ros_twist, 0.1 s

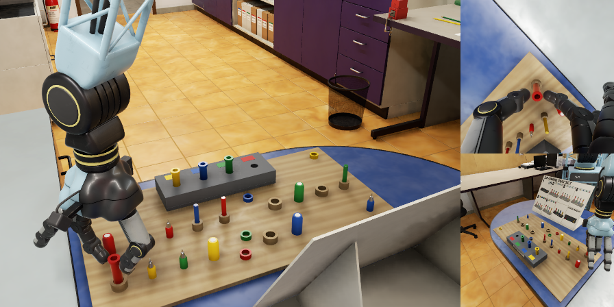R 700 0 75, 4 1 -100, 100 7 4, 25, tips 0 -26 175, 30 121 160, 0 22 177, -30 120 162. Camera 254 378 566, 44 -75 -49, -87 -49 -3

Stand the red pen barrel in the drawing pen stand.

twist: {linear: {x: 0.000, y: 0.000, z: -0.035}, angular: {x: 0.00, y: 0.00, z: 0.00}}
gripper: {position: 0.026}
thumb: {thumb_x: 0.000, thumb_y: -0.031, thumb_z: 0.009}
index: {index_x: 0.000, index_y: 0.022, index_z: -0.018}
middle: {middle_x: 0.000, middle_y: 0.053, middle_z: 0.017}
ring: {ring_x: 0.000, ring_y: 0.010, ring_z: -0.003}
